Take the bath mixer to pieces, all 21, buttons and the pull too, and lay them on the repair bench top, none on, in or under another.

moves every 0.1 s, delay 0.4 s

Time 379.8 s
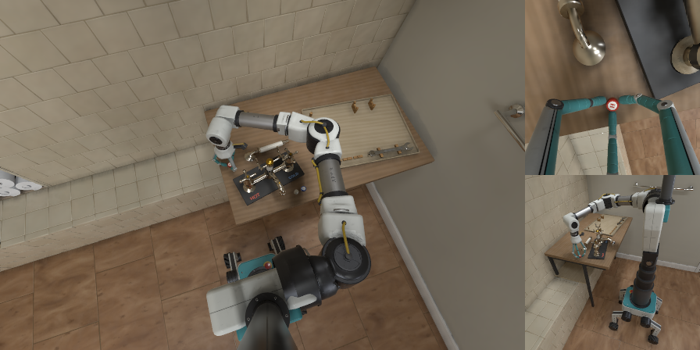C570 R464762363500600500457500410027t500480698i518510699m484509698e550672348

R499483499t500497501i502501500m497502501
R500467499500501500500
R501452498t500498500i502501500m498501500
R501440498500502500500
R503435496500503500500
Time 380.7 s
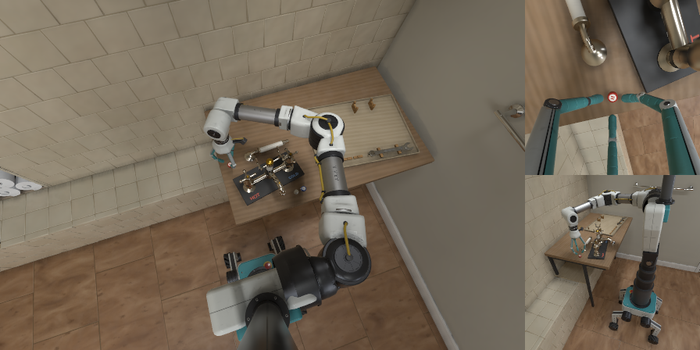C570 R464748363500600500456500410038t500474699i522513700m478513700e552665349

R532443488500512500500
R539448485499514500500e539474493
R547456483499516499500e546478490
R552464481499517499500
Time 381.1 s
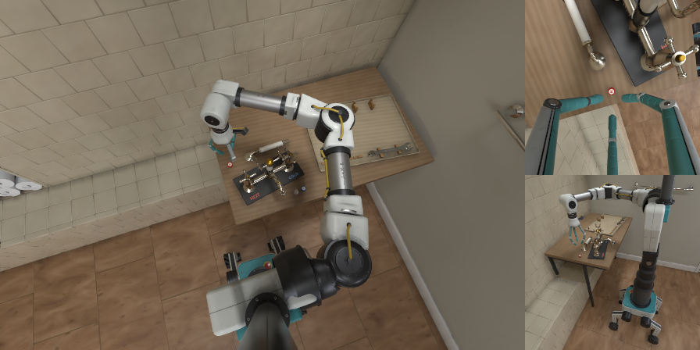C570 R469724362500600501449500414038t500474699i522513700m478513699e558653349

R556474479499518499500
R558483478500519500500
R554490480500519500500
R547496482500517499500
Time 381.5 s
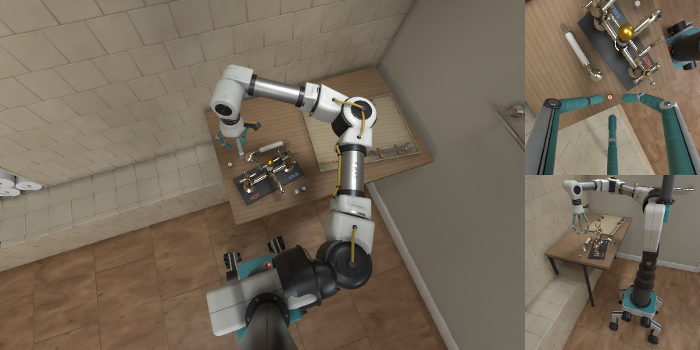C570 R482707357500600501435500424038t500474699i522513700m478513699e572645347

R534499486499515499500
R522501490499512499500
R511501494
R505500497
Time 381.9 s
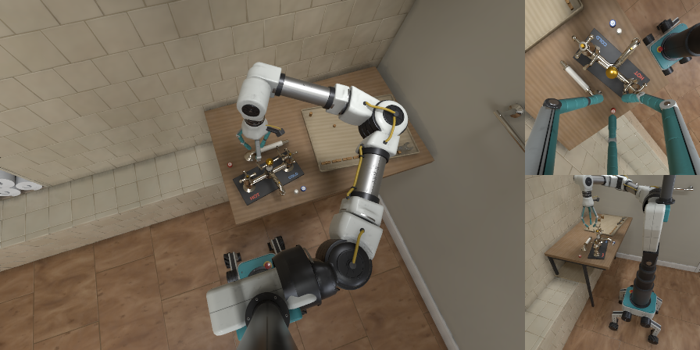C569 R501702351499600501421500439038t500474699i522513700m478513699e590644340

hold
hold
R499499499
hold
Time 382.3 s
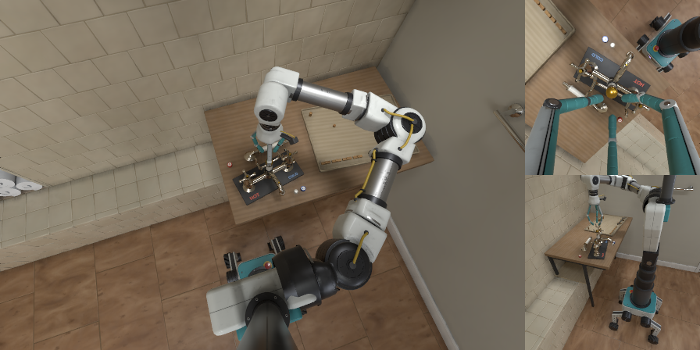C569 R508702349500600501413500450038t500474699i522513700m478513699e595645338

R499502499500498500500
R499509499500494500500
R499519499500492500500
R499531499500493500500
R499536499
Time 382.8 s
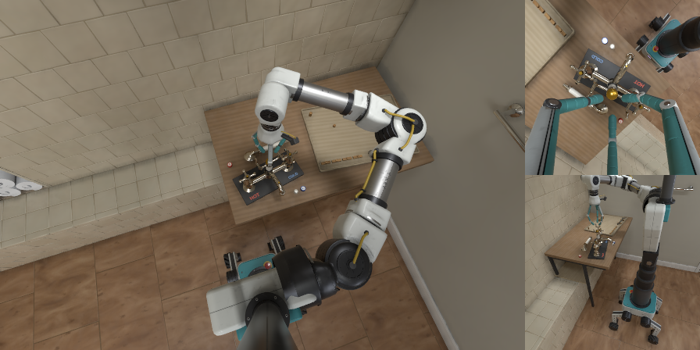C569 R509703349500600500414500450038t500474699i522513700m478513699e595645338

R500534499
R500526498
R500518498
R499511498t500504500i495497500m504498500
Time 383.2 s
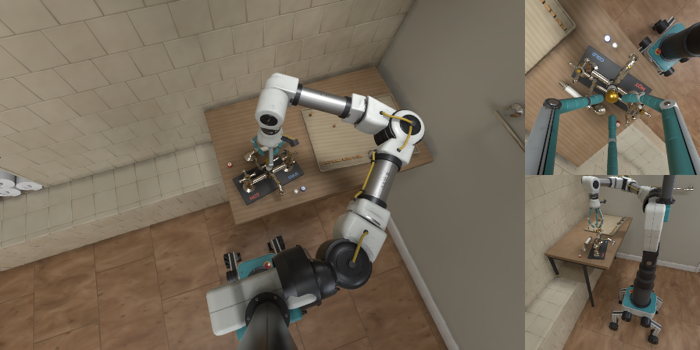C569 R508711349500600500418500443038t500474699i522513700m478513699e595649338

R499505499
Rt500504500i495497500m504498500
Rt500504500i497498500m504498500
Rt500504499i494497498m505497498
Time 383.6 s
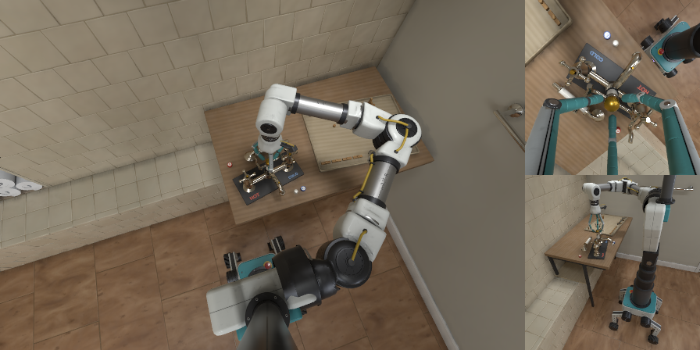C569 R509719349500600500418500443036t500475699i521512700m479512699e596653338

Rt500513496i483490493m516491494
Rt500521492i472484487m526485488
Rt500524491i470482486m529483487
R499498498500487500500
R499498498500464500500t500522492e504498498
R499498498500442500500
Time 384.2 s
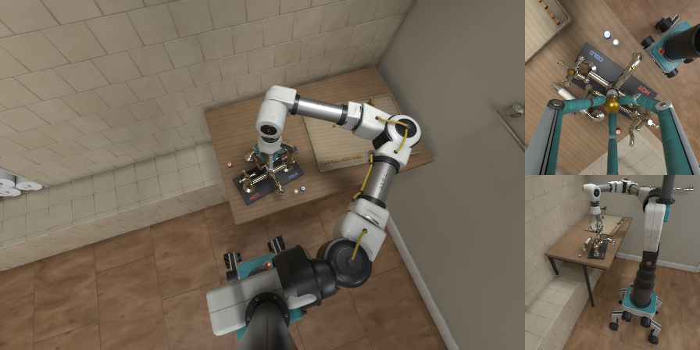C570 R509720349500600500418500443024t500481699i515509699m484509699e596653337

R499498499500430500500i472481486m530485487
R499498499500426500500
R498498499500425500500
R498498498500424500500e502500499
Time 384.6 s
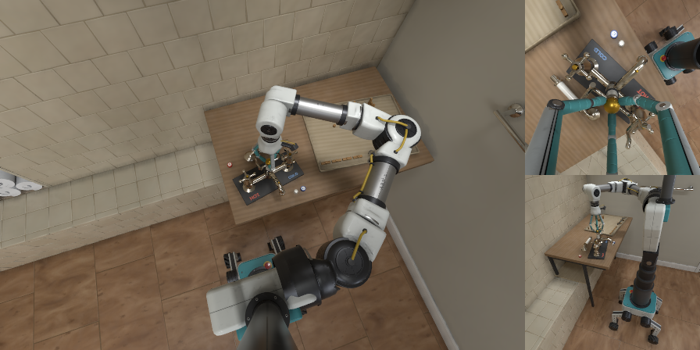C570 R509720349500600500439500421023t500481698i514510699m484508698e596652337

R498498498500424500500
R498498498500424499500
R498498498500424500500
R498498498500424500500i472480486m529485487
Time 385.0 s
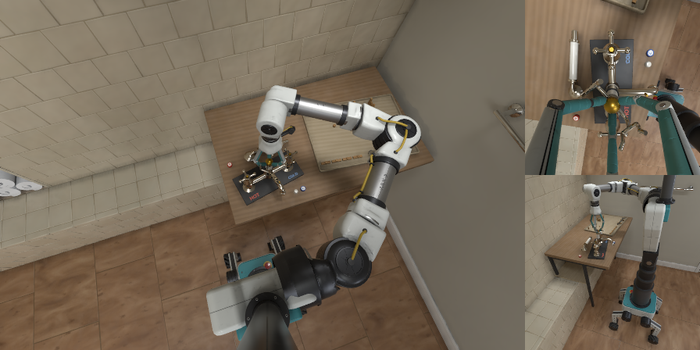C570 R509720349500600500520500402023t500481698i515510699m484509698e596653337

R498498498500424500500e504499498
R498498498500424500500
R498498498500424500500
R498498498500424500500
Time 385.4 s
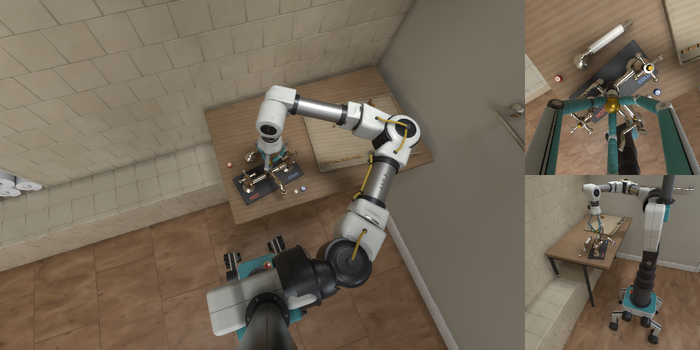C570 R508719348500600500588500452023t500482698i515510699m485509698e596653337

R498498498500424500500
R498498497500424499500
R499498497500424499500e502500499
R499498497500424500500
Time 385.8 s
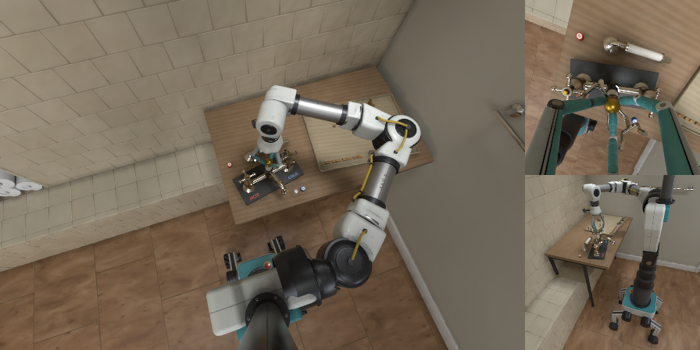C570 R508719349500600500593500536023t500482698i515510699m485510698e596653337

R499498498500424500500
R499498498500424500500
R499498498500424499500e501500499
R499498498500424499500
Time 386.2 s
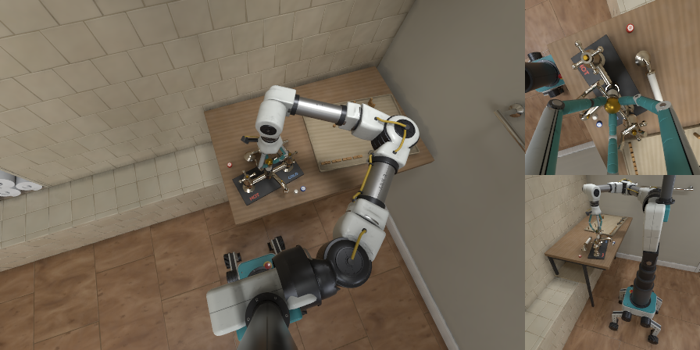C570 R508719348500600500533500594023t500482698i515510699m484510698e595653337

R499498498500424499500
R499498498499437500500t500511496i486489494m515492494
R499498498500460500500t500501500i500500501m501500500
Rt500499500i501501500m500501500
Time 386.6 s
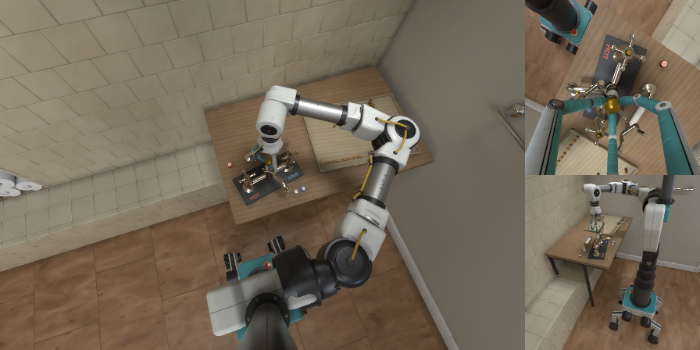C570 R508719348500600500449500586023t500482698i515510699m484509698e595654337

Rt500499500i502501500m499501500
Rt500499500m500501500
Rt500499500i502500500m500501500
hold
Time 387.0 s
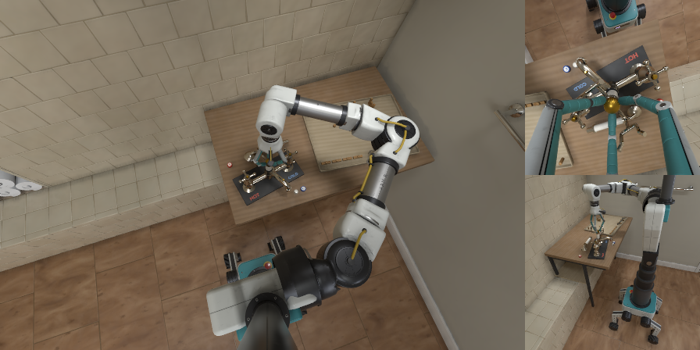C570 R508719348500600500411499546027t500480699i516511700m482510699e596654337

hold
Rt500499499m500502499
hold
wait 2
Rm501500500
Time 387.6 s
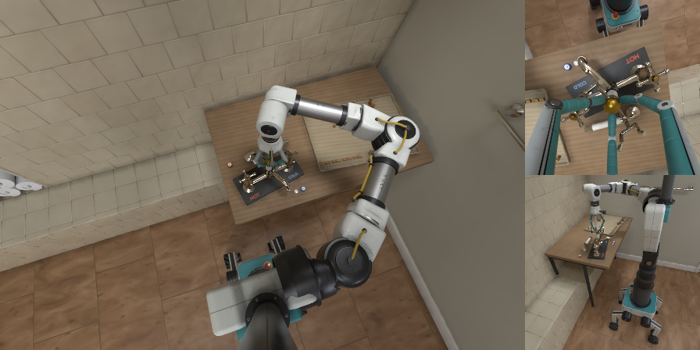C569 R508719348500600500411500545030t500478698i518511699m481511699e596654337

Rt500500501
R499499499500504500500
R499499498500524500500m500500501e501498499
R499499498500547500500t500501500
R499499498500565500500i502501500m499500500
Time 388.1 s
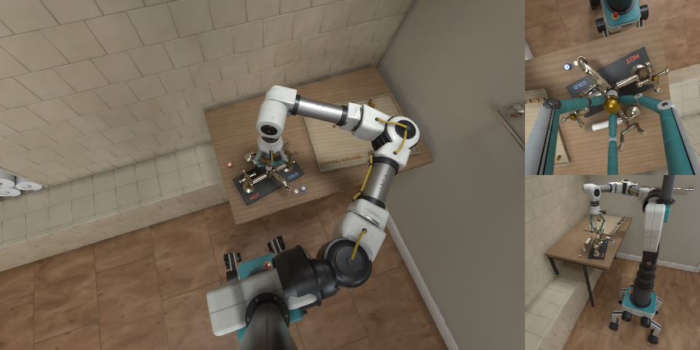C569 R509719348500600500411500545031t500478698i518511699m481512698e596654337

R500499499500573500500t500499500i503501500m498500500
R500499499500575500500i502501500e504499498
R500498499500576500500t500499501
R499498498500575500500t500499501
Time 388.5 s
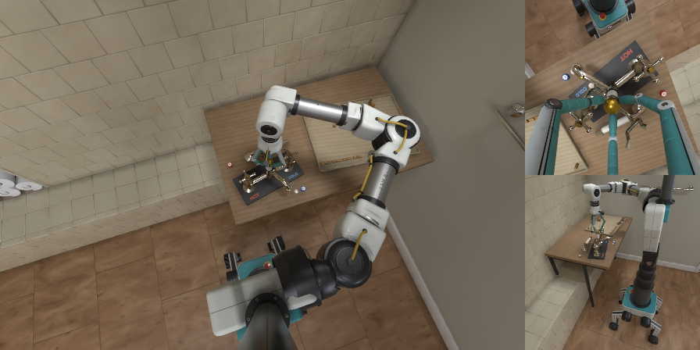C569 R509719348500600500436500577031t500478698i518511699m481512699e596654337

R499499498500575500500
R499500498501575500500e504499498
R499499499501576500500
R499499498501576500500t500498500
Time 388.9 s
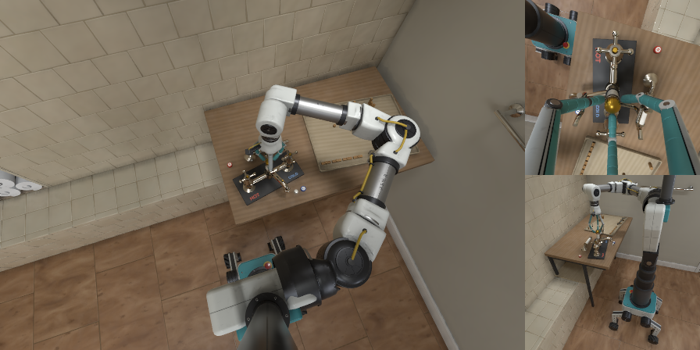C569 R509719349500600500517500598033t500478699i520512699m480512699e596654338

R499499498500576500500
R499499499500575500500e502500499
R499499499500575500500
R499499499501575500500
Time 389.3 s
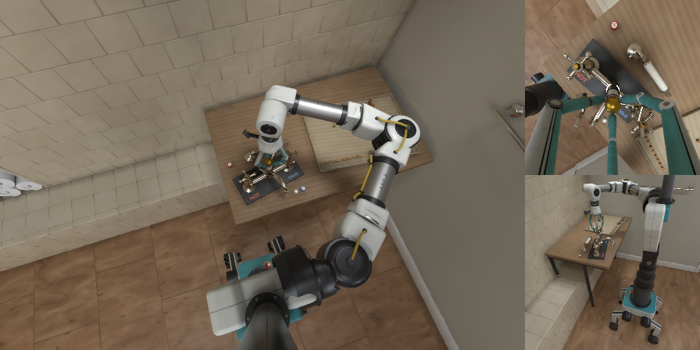C569 R509719349500600500586500551033t500478699i520512699m480512699e596654338

R499499499501576500500e501499499
R499499499500576500500
R499499499500576500500
R499499499500576500500e501499499
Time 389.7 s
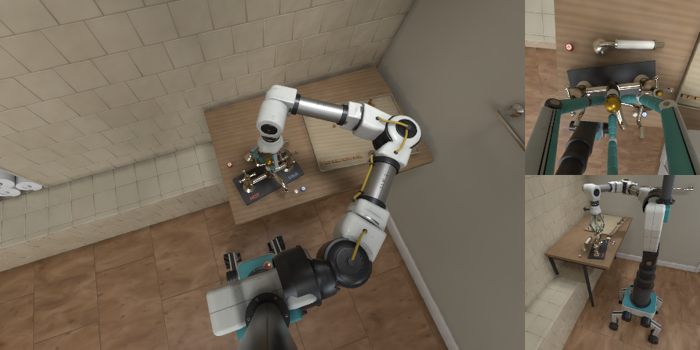C569 R509719348500600500595500467034t500477699i520512699m480512699e596653337

R499499499500575500500
R499499499500575500500
R499499499500575500500e501498499
R500499499500576500500
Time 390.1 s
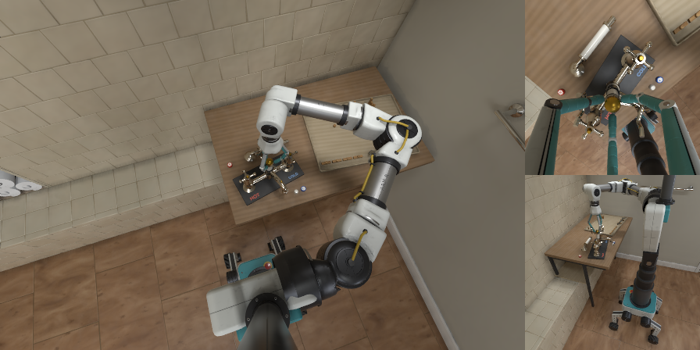C569 R509719348500600500536500407034t500477699i520512699m480512699e596653337

R499499499500576500500
R500499498500576500500
R500499499500572500500t500501501i498498500m501499501e504498498
R500499499500551500500t500503501i496497500m503498501
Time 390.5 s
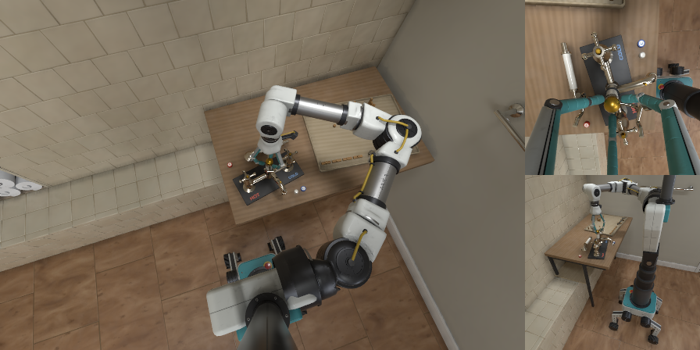C569 R509719348500600500453500412034t500477699i520512699m480512699e596652337

R500499499500528500500t500504500m504498500
Rt500501500i499500500m501499500
Rt500506498i493496497m508496497
Rt500512496i485492494m516491494
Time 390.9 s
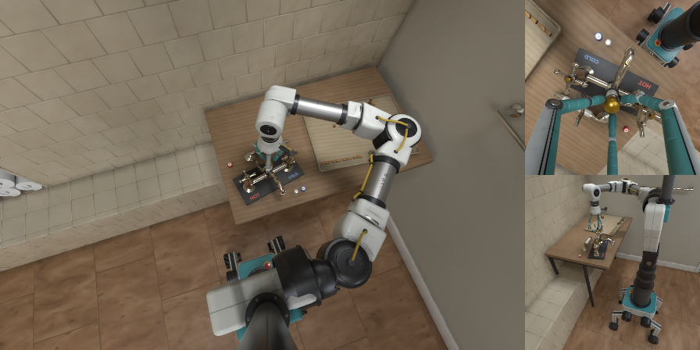C570 R509719349501600500404501473031t500479700i519510699m481511700e596652338

R499499498t500516494i480489492m520488492
Rt500513496i484491495m516490494
Rt500509497i488493496m512492495
hold
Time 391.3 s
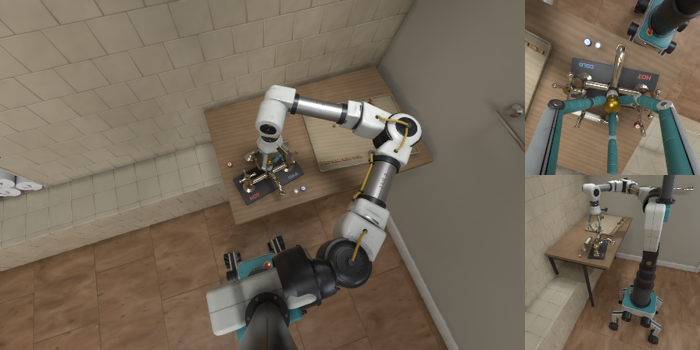C569 R509719349501600500402501482024t500481699i516509698m484510699e596652338

Rt500510497i487493495m514492495
Ri488494496m513493496
hold
R499499498500487501500t500510497
R499499499500464500500
R499499499500443500500i489493496
R499498499500430500500t500512496i488491495m516492494
R499498499500426500500t500510497i490492496m514493495e504500498
R499498499500425500500t500512497i487491495m515492495
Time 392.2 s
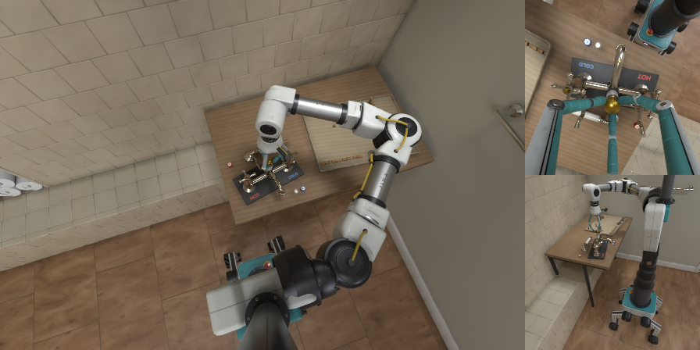C570 R509719349500600500402500479025t500481699i515509698m483509699e596652338

R499498498500425500500t500510498i489492496m513493496
R498499498500424500500t500510497
R498499498500424500500i488492495m514492495
R498499499500424500500t500513496i485491494m515491494e502501499
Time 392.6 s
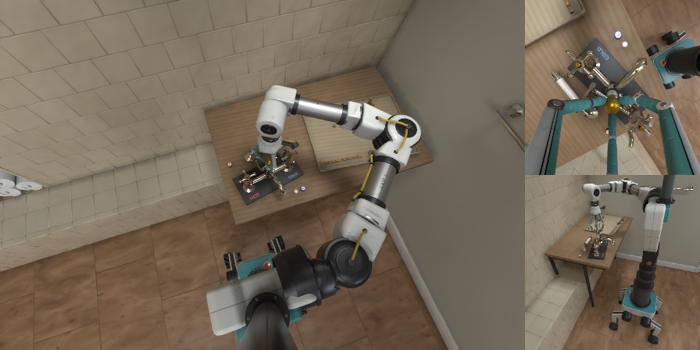C570 R509719349500600500448500414025t500481698i516509698m483509699e596652337

R498498498500424499500t500515495i483490493m517490493
R499498498500424499500i482489493m518489493
R499498498500425500500
R499498498500425500500e503502498
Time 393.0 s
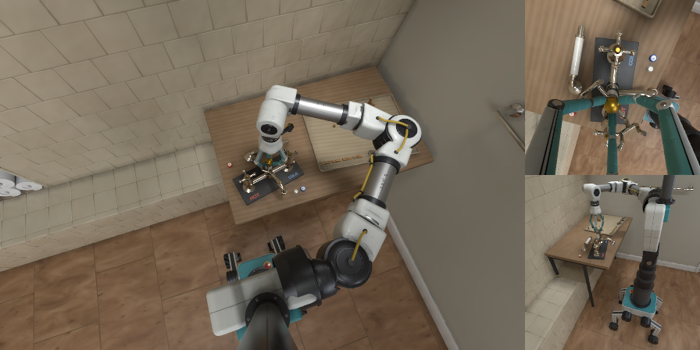C570 R509719349500600500532500405025t500481699i516508698m484509699e596653337

R499498498500425500500
R499498498500424500500
R499498498500424500500e503500498
R499498498500424500500
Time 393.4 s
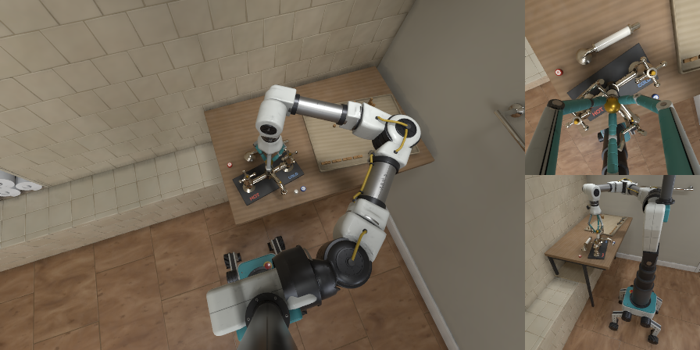C570 R509719348500600500588500453024t500481698i516509699m484510699e596653337

R499498498500424499500
R499498498500425499500t500511497i485490494m515490494
R499498498500425499500t500513496i483489493m517488493
R499498498499425500500t500514496i482488493m518488493e503500498
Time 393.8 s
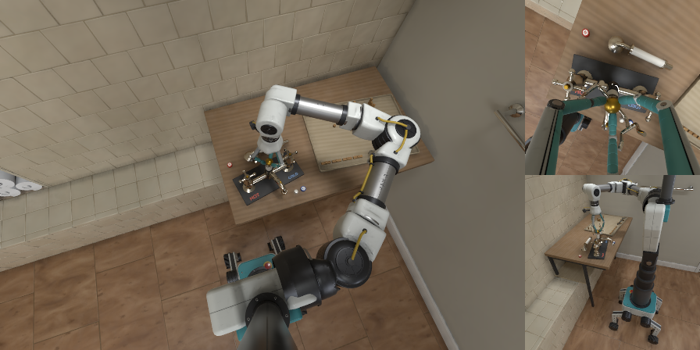C570 R508719348500600500588500547024t500482698i516509699m484510699e596653337

R499498498499424500500t500509498i488492496m512492496
R499498498500424500500t500510497i486490494m515490494
R500499498500424500500t500512496i485489494m517489493
R500499498500425500500t500511497i487490495m516491494
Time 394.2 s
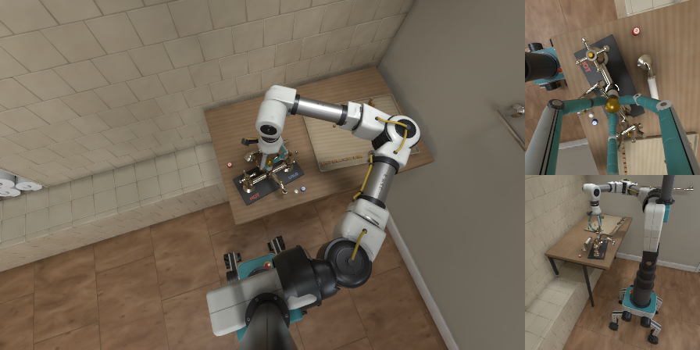C570 R509719348500600500522500598024t500482698i516509698m484509699e596654337

R499498499500438499500t500505499i494495498m508495498e502500499
R499498499500460499500t500499500i500500501m500500501
Rt500499500i501501500m499500500
Rt500499500i501501500m499501500
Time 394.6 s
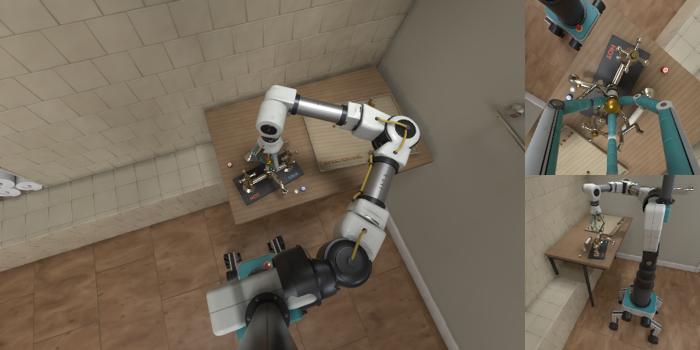C570 R509719348500600500440500580024t500481698i515509698m483509699e596654337

Rt500499499i502501499m499502499
Rt500498500
Rm499501500
Rt500499500i501500500
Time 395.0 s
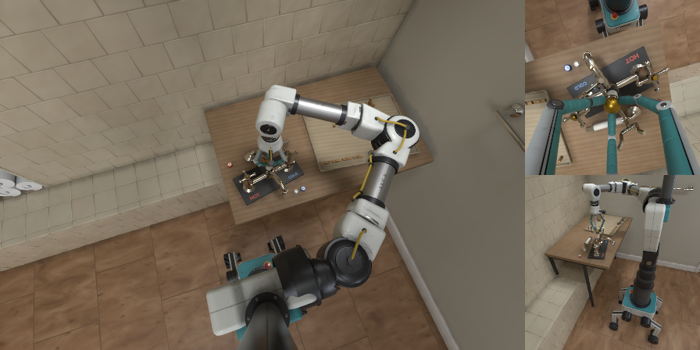C569 R509719349500600500411500545028t500479699i516511699m481509700e596654338

hold
Ri501500500m499500500
Rt500499501i502501501m499501500
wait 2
R500499498500524500500t500499500i501500500
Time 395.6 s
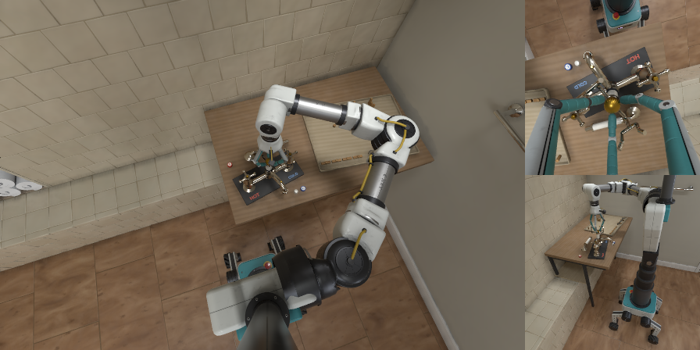C569 R509719349500600500411500545034t500476699i520512699m479512700e596654338

R500499498500548500500
R499499498500568500500
R499499499501574500500e502499499
R499499499501575500500
R499499499501575501500
R499499498501575501500e503499498
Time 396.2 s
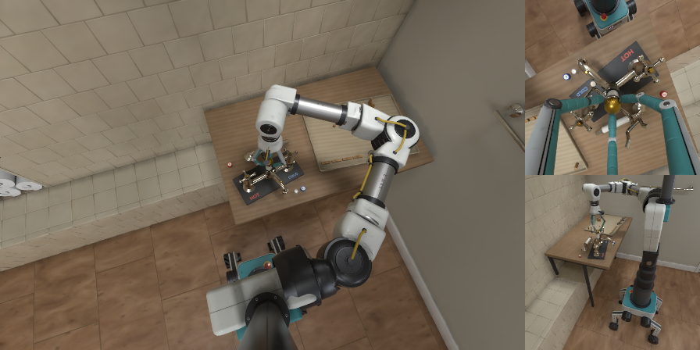C569 R509719349500600500436500577036t500475699i521512699m479512700e596654338

R500499498500576501500
R500499498500576500500
R500499499500576500500
R499499499500575500500e501499499
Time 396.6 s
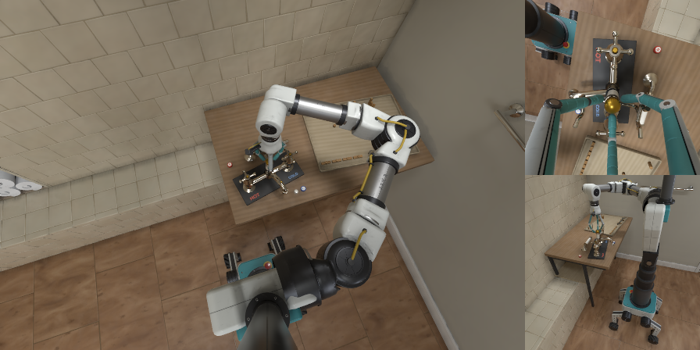C569 R509719349500600500517500599036t500476699i521512699m479512700e596654337

R499499499501575500500
R499499498501575500500t500499501i500501501
R499499498501575500500e504497498
R499499498500576500500
